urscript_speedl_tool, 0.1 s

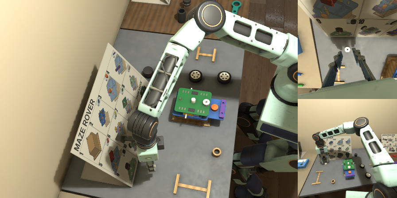R -81 1077 409, 0 100 0, -8 0 100, 40. Base. Camera 1140, -7 85 52, 100 8 0

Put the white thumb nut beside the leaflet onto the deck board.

speedl(in_tool([-0.002, 0.003, 0.003, 0.00, 0.00, 0.00]), a=5)
rq_move(181)
set_base([0.000, 0.000, 0.00])
